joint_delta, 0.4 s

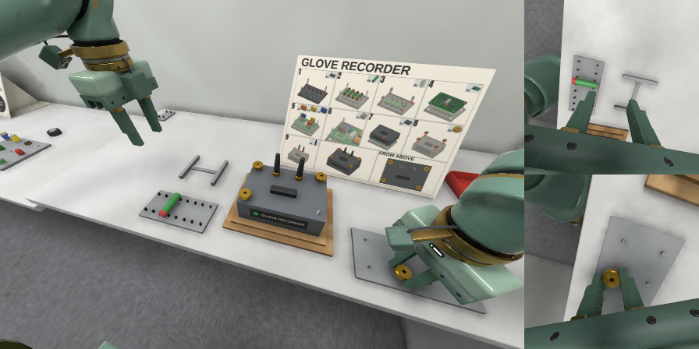R joints 128 53 -105 138 -111 98 -67, 397 -192 850, 0 0 -100, 86 51 0, 23. L joints 136 66 -92 108 162 -139 8, 479 342 992, 0 0 -100, 100 0 0, 45. Torso joints 154. Base. Camera 235 22 1187, 68 19 -70, 27 -96 0

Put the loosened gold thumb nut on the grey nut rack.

R490500494500489493504494 L499499500499500500500500 B500500500
